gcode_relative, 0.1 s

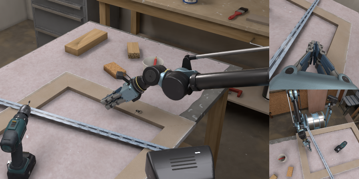R 194 779 77, -26 71 -65, 94 33 0, 2. Camera -874 -54 1044, 69 46 -55, 56 -83 1

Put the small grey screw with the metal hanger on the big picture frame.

G91 G1 X14.1 Y-16.0 Z-0.4 A0.0 B-0.2 C-0.3 S0.4
